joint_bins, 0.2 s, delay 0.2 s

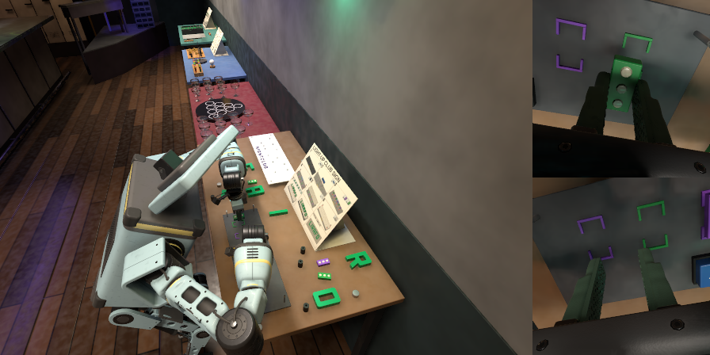R joints 140 59 -100 137 103 -88 76, 357 -233 87, -2 -1 -100, 0 100 -1, 33. L joints 124 29 -85 130 94 -94 99, 358 83 75, 5 0 -100, 3 100 0, 23. Torso joints 359. Base. Camera 248 -839 1018, 20 76 -62, 96 -27 -2

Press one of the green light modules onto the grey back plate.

128 139 129 128 127 124 118 76 127 99 126 107 123 129 137 0 128 128 128 128
